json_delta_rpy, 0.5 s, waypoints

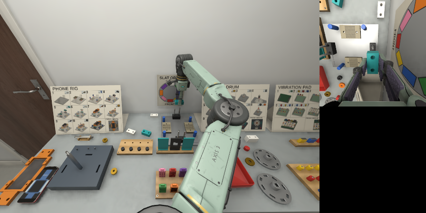R 847 -127 165, 0 0 -100, 100 0 0, 27. Base. Head 0 36. Camera 243 0 557, 81 0 -59, 0 -100 0

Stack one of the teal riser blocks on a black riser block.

{"arm": {"position": {"x": -0.5, "y": 7.4, "z": -47.2}, "rotation": {"roll": 0.1, "pitch": 0.0, "yaw": -0.1}, "grip": 0.15}, "head": {"pan": 0.1, "tilt": 0.0}}
